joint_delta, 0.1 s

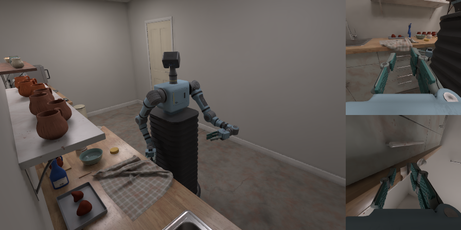R joints -45 3 80 43 65 -21, 151 -364 854, 81 -59 5, 59 81 0, 36. L joints 31 3 52 91 -107 84, 390 17 992, -26 -96 0, -96 26 0, 36. Torso joints 412. Camera 1102 -954 1678, -70 60 -39, 67 74 -4

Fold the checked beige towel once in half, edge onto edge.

R508510508514486489500 L500500499500500499500
